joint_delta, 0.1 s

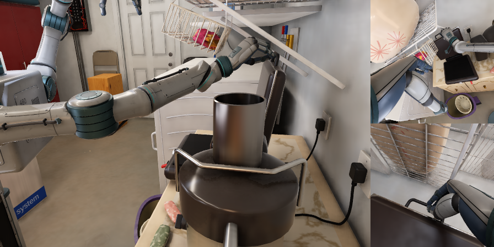R joints 91 8 98 48 -40 46 -79, 849 -7 412, 96 11 -28, 29 -11 95, 0, tips 15 45 121, 21 55 121, 4 51 123, -12 51 119, -27 54 107. L joints 170 38 66 86 -18 -121 85, 407 147 560, 0 0 -100, -100 -3 0, 93, tips 15 10 122, 21 -103 119, 4 -105 123, -13 -106 119, -28 -102 98. Torso joints 760. Camera 490 -742 479, 12 93 -34, 99 -14 -3

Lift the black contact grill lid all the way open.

R496503496500487500512501t501503499i500498499m500500500r500502501l500500500
